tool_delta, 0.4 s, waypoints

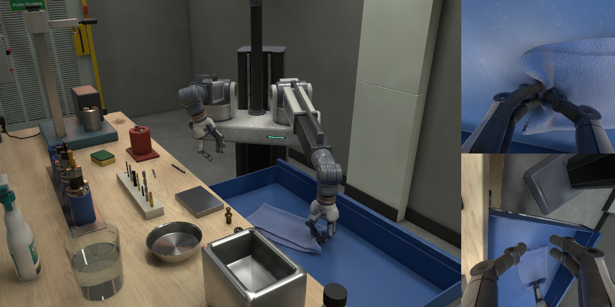R -83 599 1355, 30 95 8, 64 -26 73, 36, tips 0 -27 145, 12 26 147, -12 26 146. L 273 793 1066, -3 100 3, -74 -5 67, 2, tips 0 18 144, 12 -1 145, -12 -1 146. Camera 1563, -1 41 91, 100 3 0

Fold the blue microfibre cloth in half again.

R500500500500500500501t500499500i500500500m500500500 L500535457509500500498t500471485i500522487m500523486
